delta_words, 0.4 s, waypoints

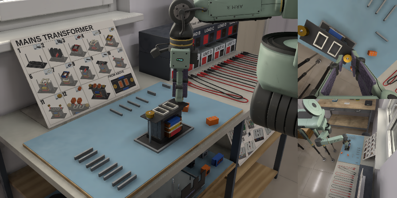R 90 386 821, 1 100 0, 16 0 99, 22. Base. Camera 512, 0 44 90, 100 0 0

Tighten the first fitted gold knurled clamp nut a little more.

R left 1 cw 51 close 8 B500500500
